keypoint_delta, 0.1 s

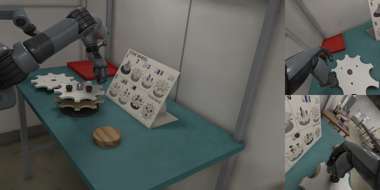R -162 509 1275, 0 100 0, 57 0 -82, 24, tips 17 26 123, 25 66 125, 6 67 124, -14 43 56. L -515 474 1531, 12 99 -7, -53 1 -85, 21, tips 17 -21 107, 26 -72 109, 6 -44 75, -13 -40 67. Base. Camera 1539, 4 41 91, 100 -9 0

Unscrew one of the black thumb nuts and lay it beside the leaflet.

R557514467514500489486500508t503524492i499487496m500489496r500500500 L500500500502500504497500496t500499500i500500500m500500499r500500500 B500500500
